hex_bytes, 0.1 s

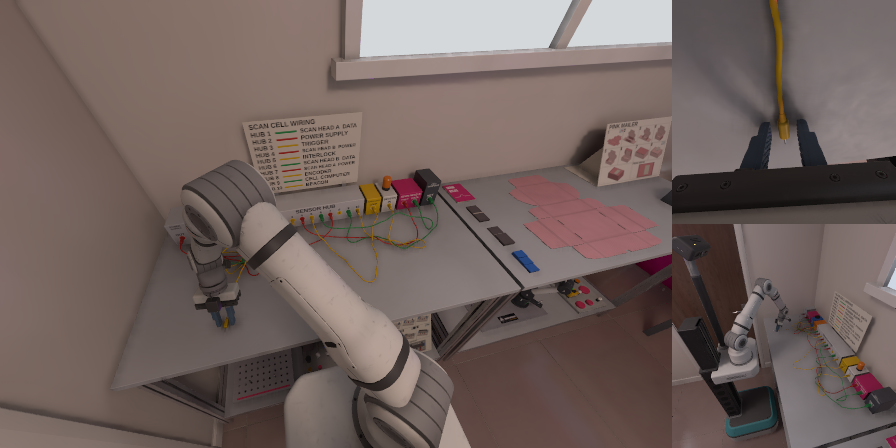R -331 711 312, 4 94 -34, 99 0 13, 28. Base. Camera 727, 0 70 72, 100 0 0

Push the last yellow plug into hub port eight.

8057FD804800800800FFF800800800
